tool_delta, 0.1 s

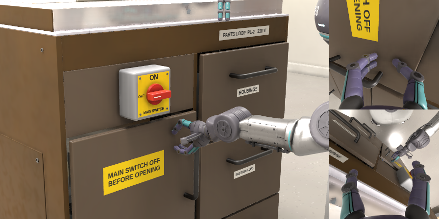R 127 84 1163, 0 100 0, -3 0 -100, 83, tips 0 -50 96, 8 49 97, -8 49 97. L 31 359 1116, -63 41 66, -28 -91 30, 24, tips 0 19 96, 8 -16 97, -8 -16 97. Camera 951, 0 25 97, 100 0 0

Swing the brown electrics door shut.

R500500500 L503502482496500500539t500530496i500489500m500489500
